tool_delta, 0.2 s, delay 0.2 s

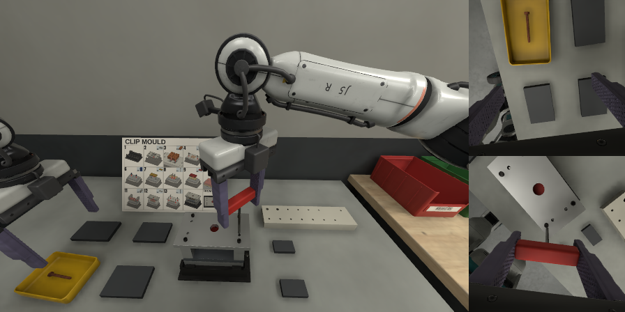R 12 263 224, 0 100 0, 77 0 64, 75. L -400 350 231, 0 100 0, 3 0 100, 128. Base. Camera 527, 0 51 86, 100 0 0

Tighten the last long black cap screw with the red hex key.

R498499526500500501490 L500500500 B500500500
